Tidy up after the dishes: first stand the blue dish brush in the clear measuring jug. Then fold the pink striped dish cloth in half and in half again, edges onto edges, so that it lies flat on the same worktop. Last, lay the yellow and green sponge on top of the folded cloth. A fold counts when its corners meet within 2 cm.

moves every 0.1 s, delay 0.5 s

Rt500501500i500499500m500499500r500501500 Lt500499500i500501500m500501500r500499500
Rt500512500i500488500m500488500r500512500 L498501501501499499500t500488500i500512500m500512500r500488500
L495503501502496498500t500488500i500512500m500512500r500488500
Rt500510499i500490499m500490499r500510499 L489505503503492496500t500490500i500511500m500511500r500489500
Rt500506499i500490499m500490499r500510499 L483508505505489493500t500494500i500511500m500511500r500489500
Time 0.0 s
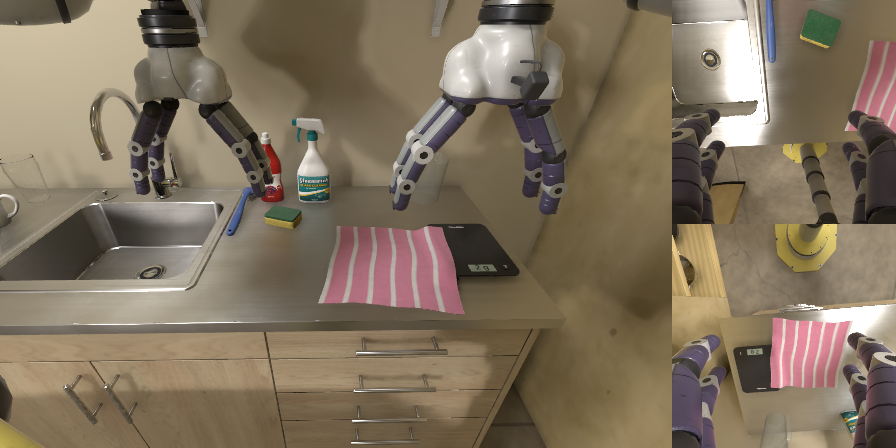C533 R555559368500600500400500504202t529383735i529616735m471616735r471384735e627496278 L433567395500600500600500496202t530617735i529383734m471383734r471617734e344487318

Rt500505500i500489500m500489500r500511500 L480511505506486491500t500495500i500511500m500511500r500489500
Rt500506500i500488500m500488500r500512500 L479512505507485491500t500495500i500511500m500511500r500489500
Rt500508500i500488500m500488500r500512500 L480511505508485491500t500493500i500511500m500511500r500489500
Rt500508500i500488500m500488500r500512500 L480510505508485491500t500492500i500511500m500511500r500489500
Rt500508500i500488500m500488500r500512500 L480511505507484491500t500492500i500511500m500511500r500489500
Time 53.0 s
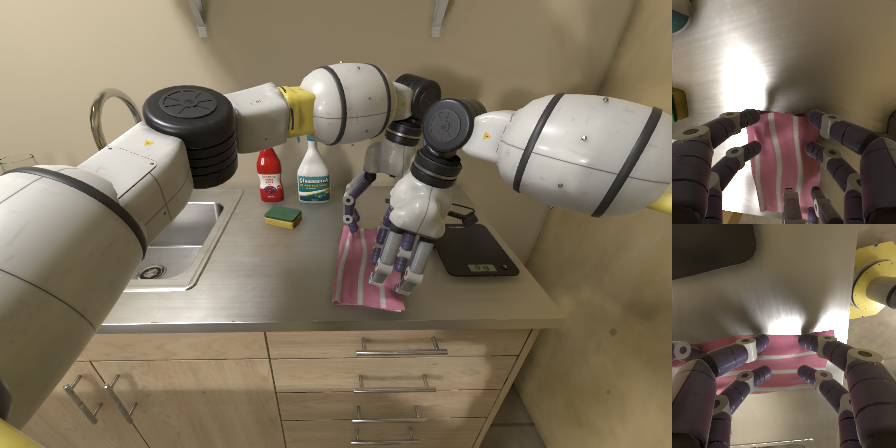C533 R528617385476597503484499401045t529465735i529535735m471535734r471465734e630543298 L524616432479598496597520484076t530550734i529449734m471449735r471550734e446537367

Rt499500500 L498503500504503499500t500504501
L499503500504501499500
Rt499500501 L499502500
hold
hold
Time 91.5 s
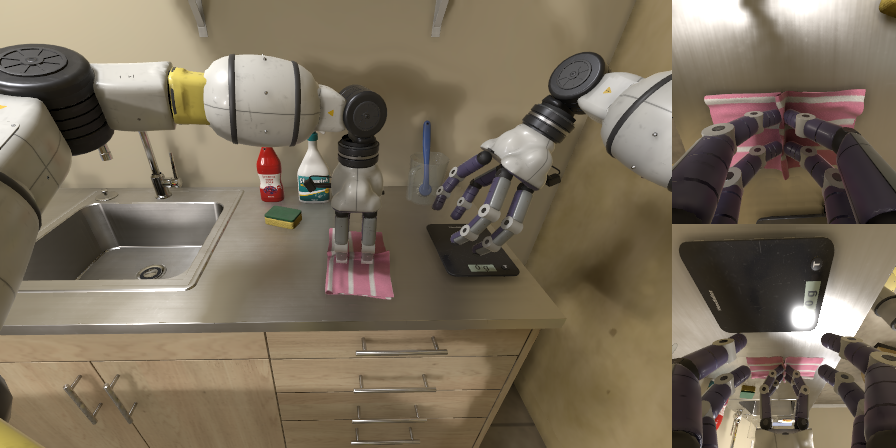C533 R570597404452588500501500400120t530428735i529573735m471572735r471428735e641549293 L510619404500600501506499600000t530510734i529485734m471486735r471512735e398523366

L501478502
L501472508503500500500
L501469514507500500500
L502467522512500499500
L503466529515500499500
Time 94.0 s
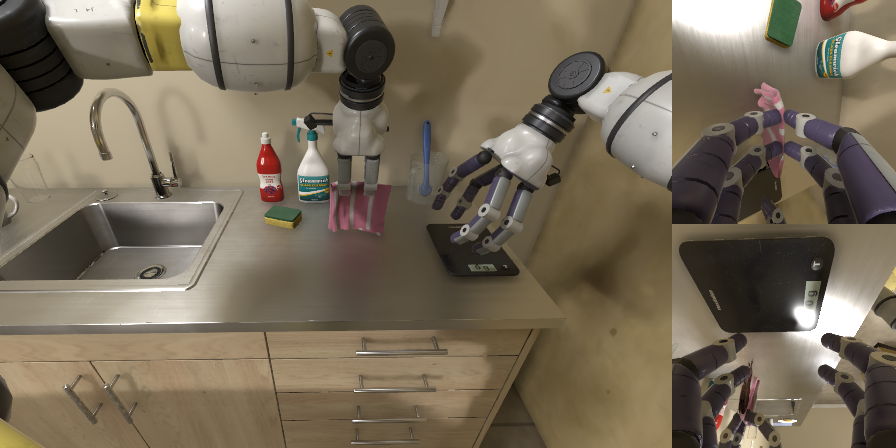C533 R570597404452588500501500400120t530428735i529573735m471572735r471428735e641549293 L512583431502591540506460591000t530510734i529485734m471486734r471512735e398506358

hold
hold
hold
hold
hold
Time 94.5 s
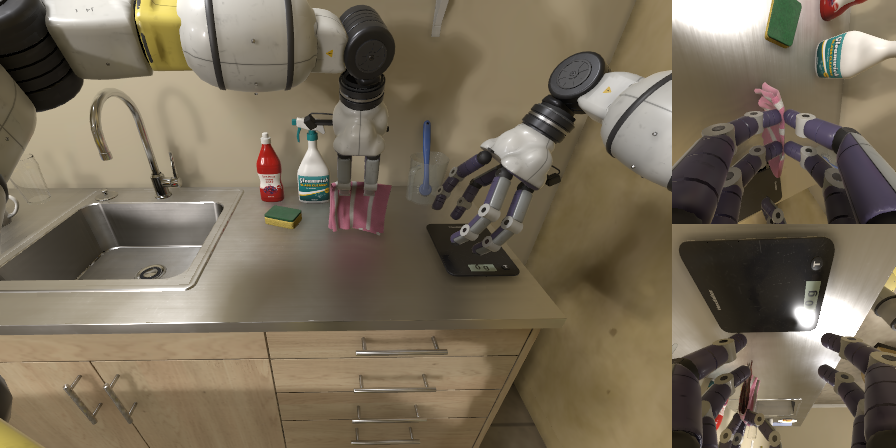C533 R570597404452588500501500400120t530428735i529573735m471572735r471428735e641549293 L512583431502591540506460591000t530510734i529485734m471486734r471512735e398506358

hold
hold
hold
hold
L499504497501500499500
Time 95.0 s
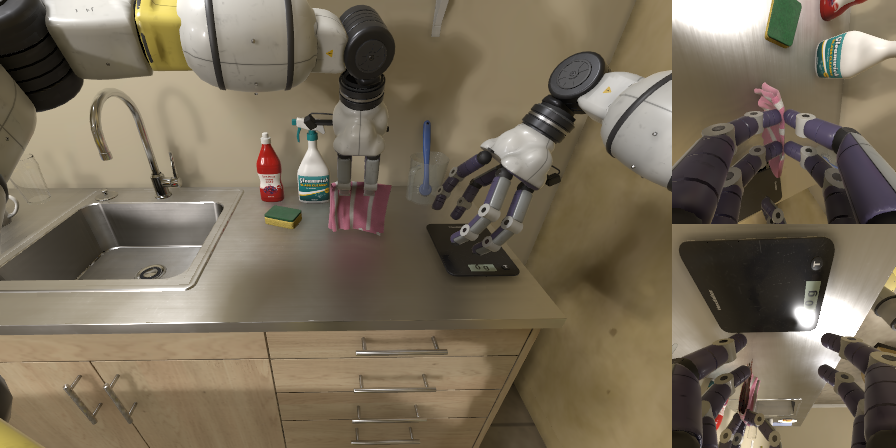C533 R570597404452588500501500400120t530428735i529573735m471572735r471428735e641549293 L512583431502591540506460591000t530510734i529485734m471486734r471512735e398506358

L499509493503500499500
L499516486505500500500
L499522479507500500500
L498525473507500499500
L497524469506501499500e491497497
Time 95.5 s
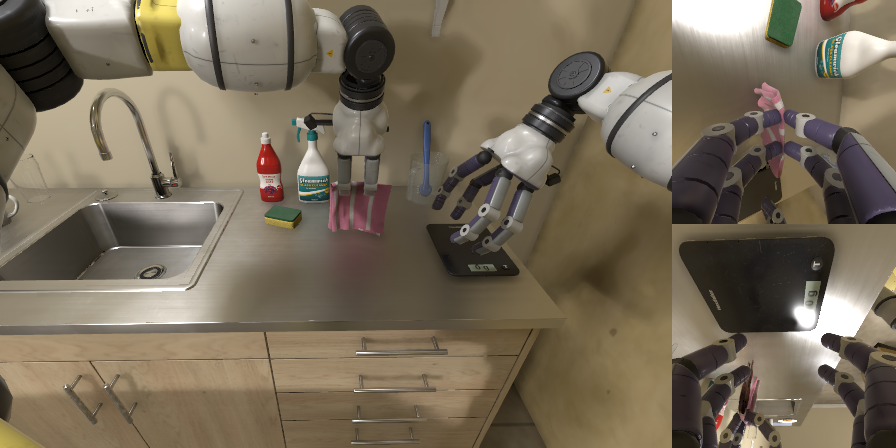C533 R570597404452588500501500400120t530428735i529573735m471572735r471428735e641549293 L512584431502591540506459591000t530510734i529485734m471486734r471512735e398506358

L497520465503501500500e495495496
L498515461501500500500e498495496
L497513460e499496497
L496514460e501497498
R500500500 L497515463e503498500
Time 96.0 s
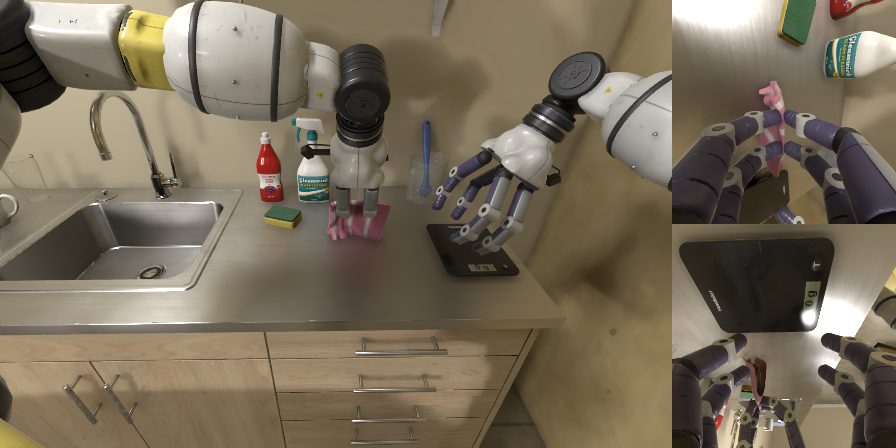C533 R570597404452588500501500400120t530428735i529573735m471572735r471428735e641549293 L511594421503586551505449586000t530510734i529485734m471487734r471512735e394506357

L497518464e505499501
L498520465e507500501
L498522466e509501502
L498520471
L498517476
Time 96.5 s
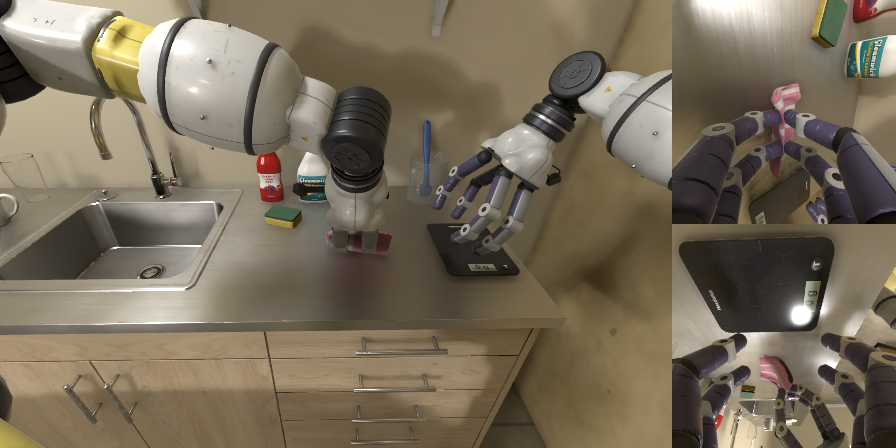C533 R570597404452588500501500400120t530428735i529573735m471572735r471428735e641549293 L510602400504584555505445584000t530510734i529485734m471487734r471512735e392503355

L498514480
L499512483
L499508488
L500505492
hold
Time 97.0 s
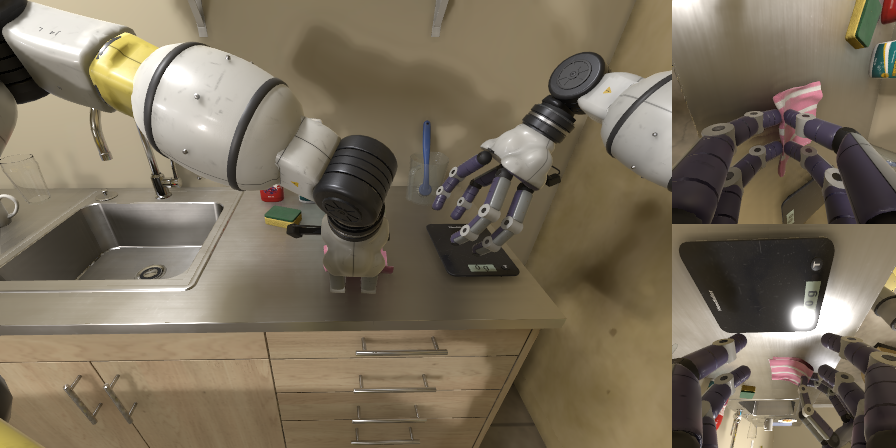C533 R570597404452588500501500400120t530428735i529573735m471572735r471428735e641549293 L509613382504584554505446584000t530510734i529485734m471487734r471512735e395503356

L500501499
hold
hold
hold
R495501503
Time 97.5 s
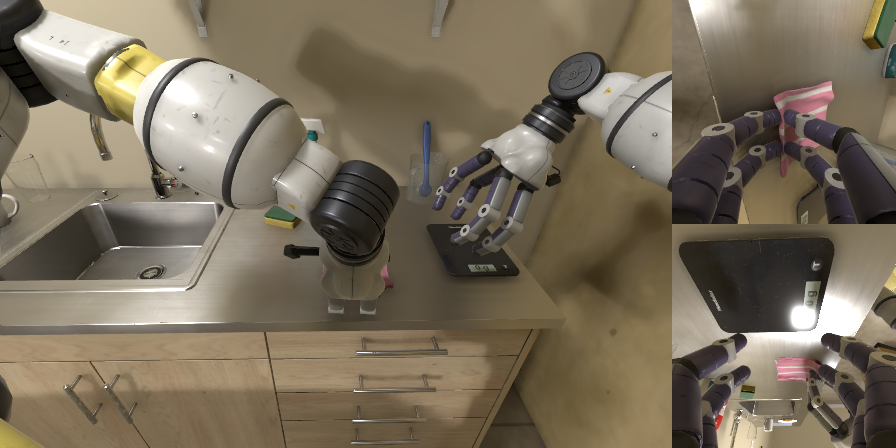C533 R570597404452588500501500400120t530428735i529573735m471572735r471428735e641549293 L508617375504584553505446584000t530510734i529485734m471487734r471512735e398504357

R488502506
R477504511502501499500
R468505515503502499500
R460506519504502499500
R456506522504502499500
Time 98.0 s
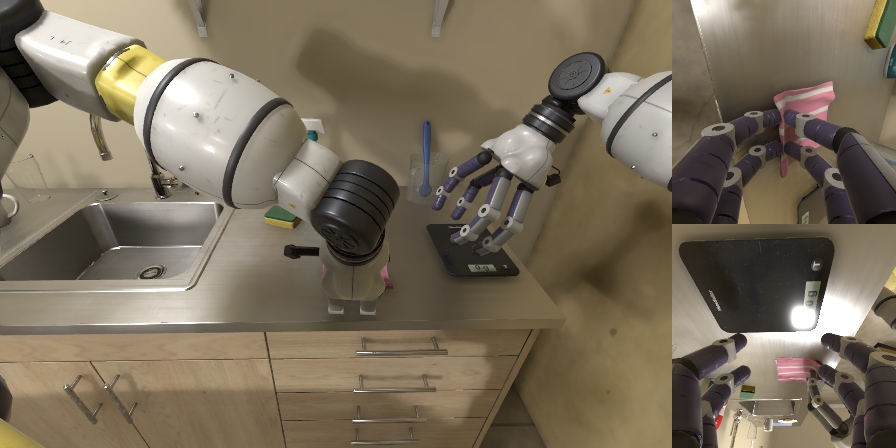C533 R570597404452588500501500400120t530428735i529573735m471572735r471428735e641549293 L508617375504585553505447585000t530510734i529485734m471487734r471512735e398504357

R454507522504502500500
R454507522505502500500
R455507523506502500500
R454507523505503499500
R457509521505503499500
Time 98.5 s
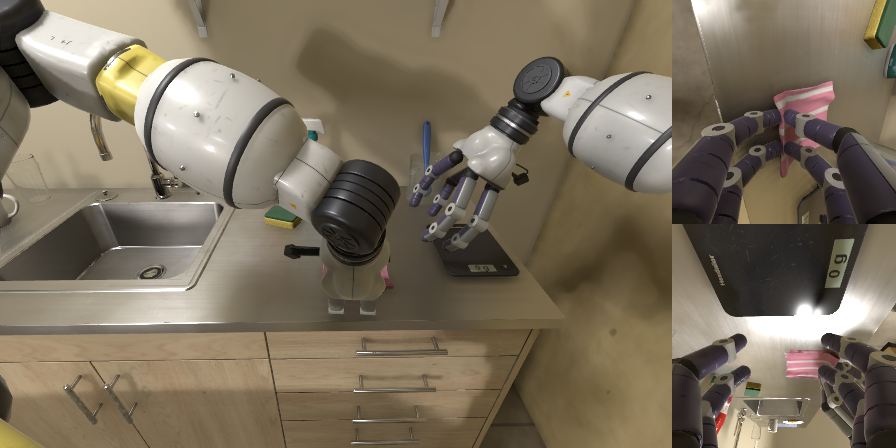C533 R554600412453588504499504400120t530428735i529573735m471572735r471428735e632550298 L508617375503585553505447585000t530510734i529485734m471487734r471512735e398504357

R460511519505502500500
R474513513504502500500
R486514507
R495513502
R497512500
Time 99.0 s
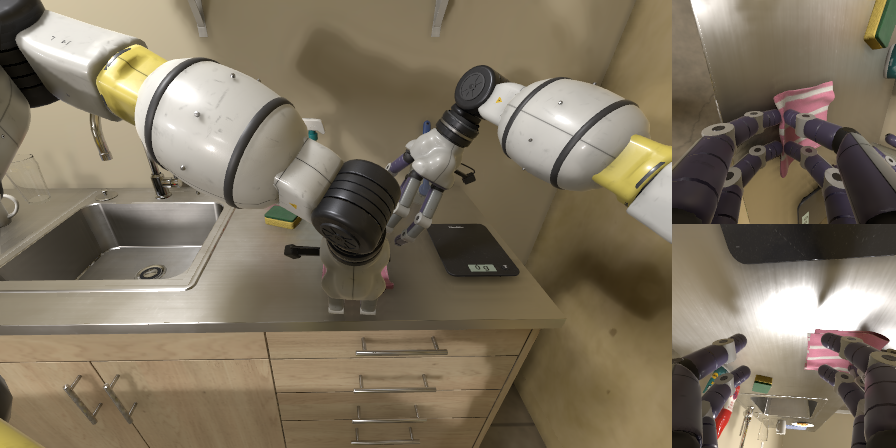C533 R530603424454588510496509401120t530428735i529573735m471572735r471428735e611550306 L508617375503585553505447585000t530510734i529485734m471487734r471512735e398504357

R499509500
R499506500
hold
hold
hold
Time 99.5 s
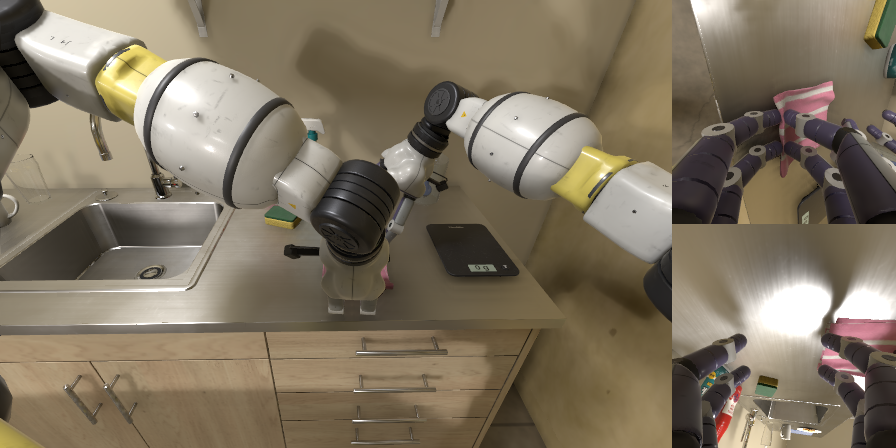C533 R519610428454588514495513401120t530428735i529573735m471572735r471428735e601553308 L508617375504585553505447585000t530510734i529485734m471487734r471512735e398504357

R499501501
R498502501
hold
hold
hold
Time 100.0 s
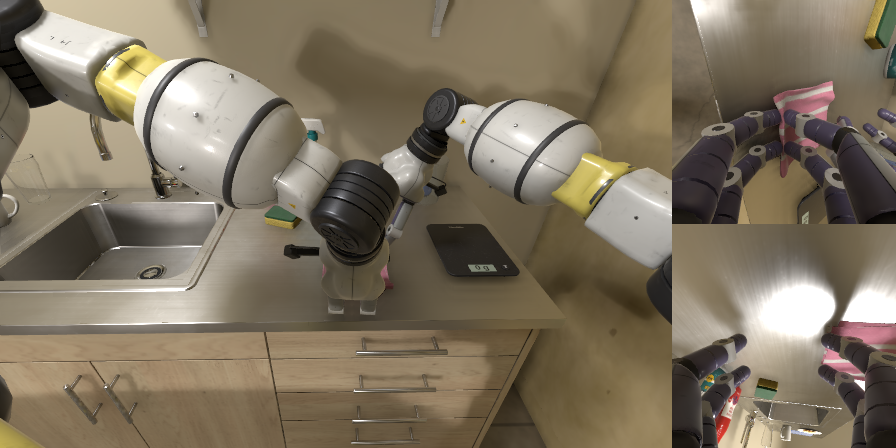C533 R519613428454588515494514401120t530428735i529573735m471572735r471428735e603555308 L508617375504585553505447585000t530510734i529485734m471487734r471512735e398504357

hold
hold
hold
hold
hold
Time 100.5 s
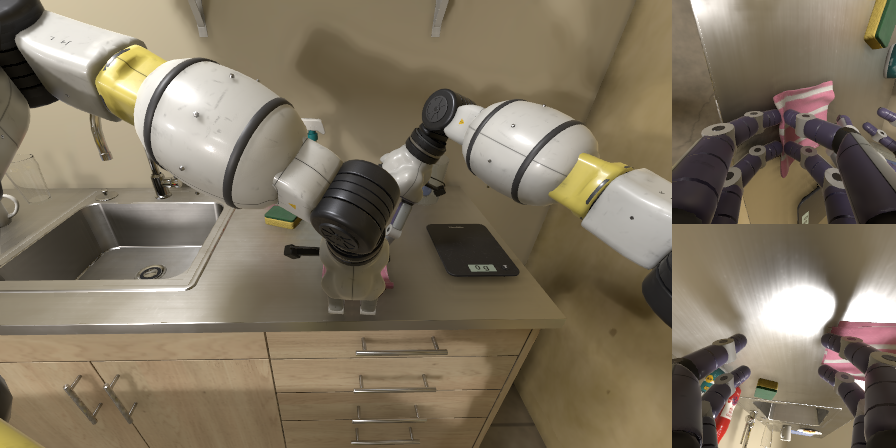C533 R518613428454588514495513401120t530428735i529573735m471572735r471428735e602555308 L508617375504585553505447585000t530510734i529485734m471487734r471512735e398504357

R502501501
R503501501
R505501501
R506500500
R506500500
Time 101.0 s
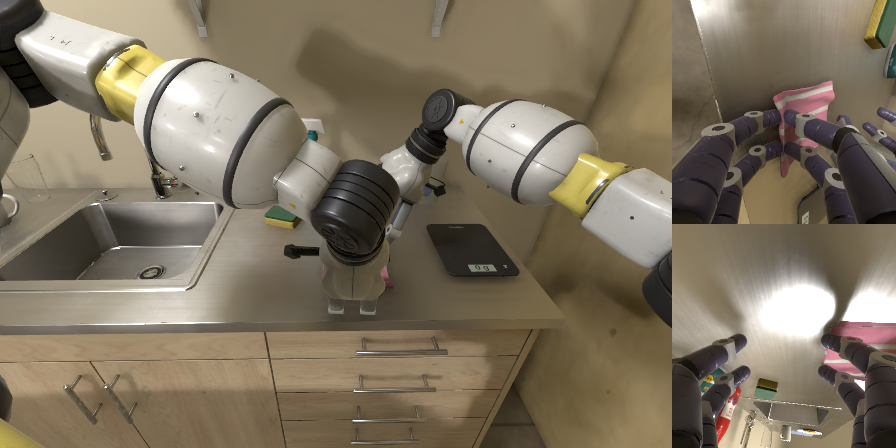C533 R518613428454588514495513401120t530428735i529573735m471572735r471428735e602555308 L508617375504585553505447585000t530510734i529485734m471487734r471512735e398504357

R505501500
R504501500
R503501501
hold
hold
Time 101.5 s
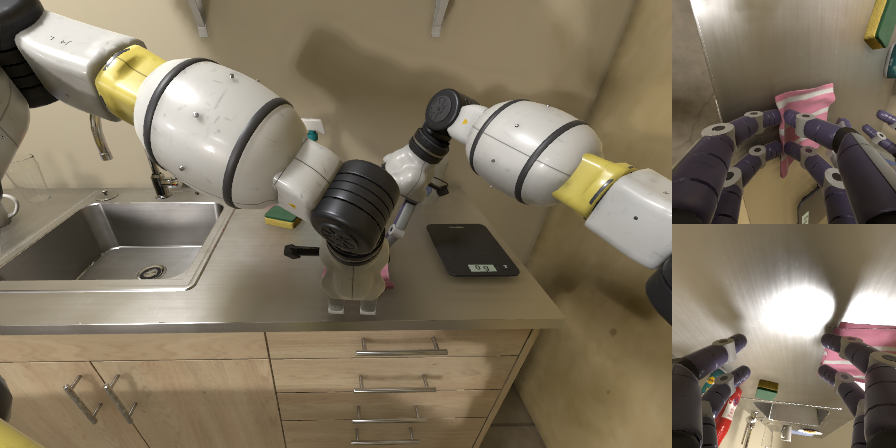C533 R521613428454588514494513401120t530428735i529573735m471572735r471428735e603555308 L508617375504585553505447585000t530510734i529485734m471487734r471512735e398504357

hold
R500500500
hold
hold
hold
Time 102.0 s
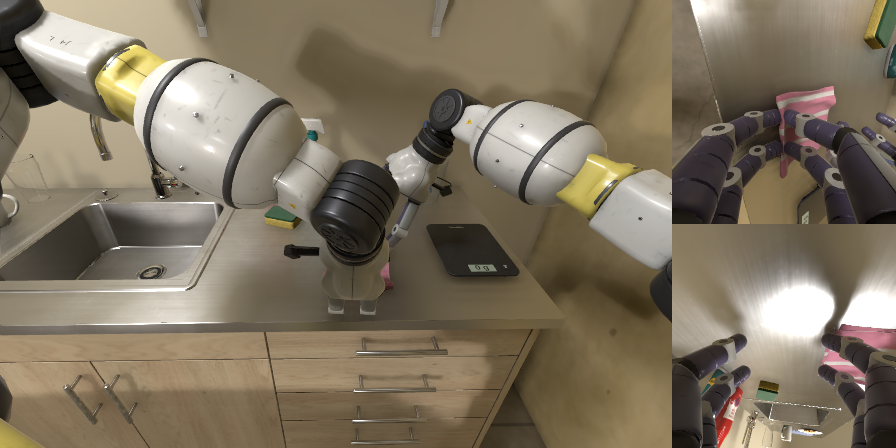C533 R522613429454588514494513401120t530428735i529573734m471572735r471428735e604555308 L508617375504585553505447585000t530510734i529485734m471487734r471512735e398504357

hold
hold
hold
R501501499i500499501
R502501497
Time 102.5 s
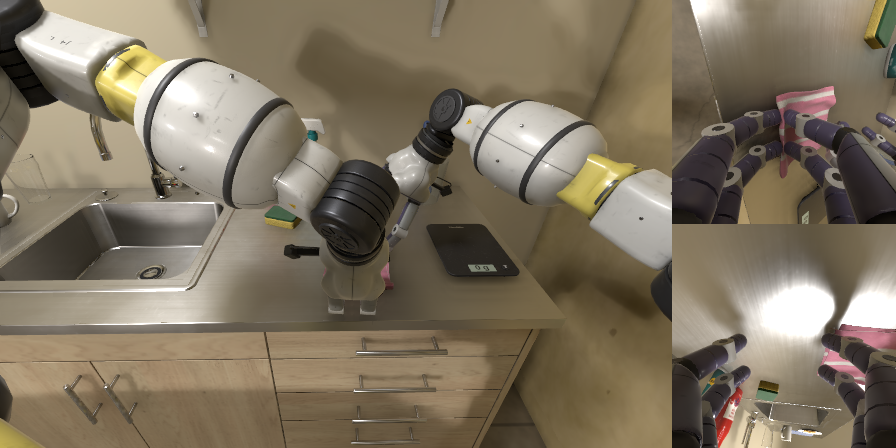C533 R522613429454588514494513401120t530428735i529573734m471572735r471428735e604555308 L508617375504585553505447585000t530510734i529485734m471487734r471512735e398504357

R503500496
R504501496
R504501496i500501500
R503501497
R501501498i500501499
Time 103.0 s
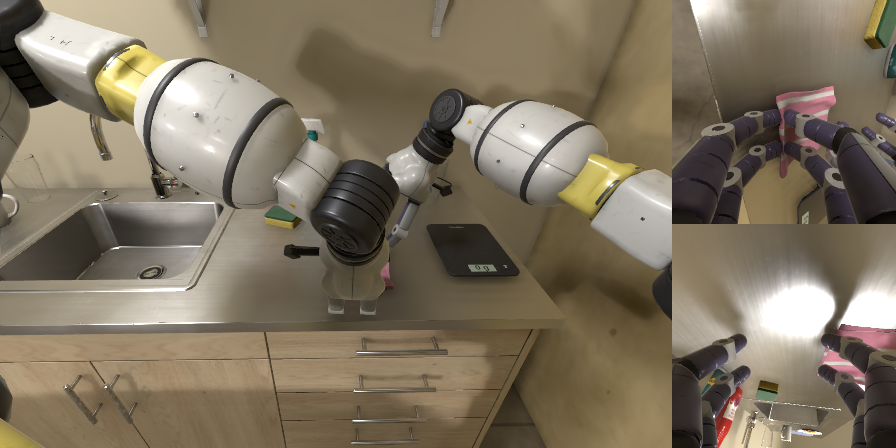C533 R522613428454588514494513401119t530428735i529572735m471572735r471428735e605555308 L508617375504585553505447585000t530510734i529485734m471487734r471512735e398504357

hold
Ri500502500
Ri500502500
Lm500532484r500467483
Lt500486493i500523489m500523489r500476488
